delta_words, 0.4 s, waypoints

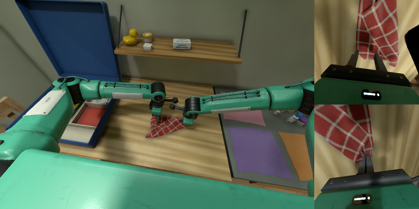R 167 615 364, 3 97 24, 15 -25 96, 2. L 4 598 383, 0 100 0, -15 0 -99, 48. Base. Head 9 52. Camera 647, 0 79 62, 100 0 0

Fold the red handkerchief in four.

R right 0 tipaway 0 close 2 L right 3 down 29 away 6 tipaway 0 B500500500 E499500
